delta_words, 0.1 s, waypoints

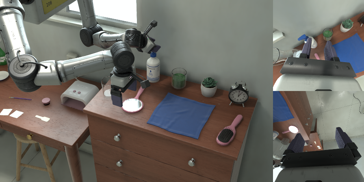R -67 841 1054, 0 100 0, -48 0 -88, 94. L 61 925 1543, 58 57 58, 51 31 -80, 40. Base. Camera 2173, -2 62 79, 100 3 0

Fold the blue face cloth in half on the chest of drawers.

R down 1 L right 0 tipaway 0 B594504495
